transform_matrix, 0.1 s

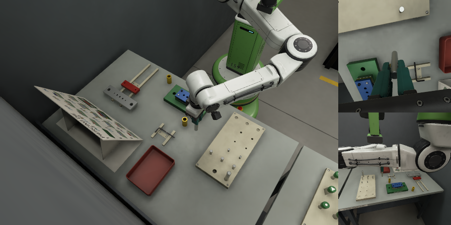R 732 143 166, 0 0 -100, 100 0 0, 15. Base. Camera 1148 389 993, -39 -37 -85, -61 79 -6
matrix: -0.002 1.000 0.003 0.732 1.000 0.002 0.001 0.143 0.001 0.003 -1.000 0.166; gripper: 0.015
base: 0.000 0.000 0.000

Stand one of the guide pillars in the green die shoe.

matrix: -0.001 1.000 0.001 0.703 1.000 0.001 -0.003 0.094 -0.003 0.001 -1.000 0.168; gripper: 0.006
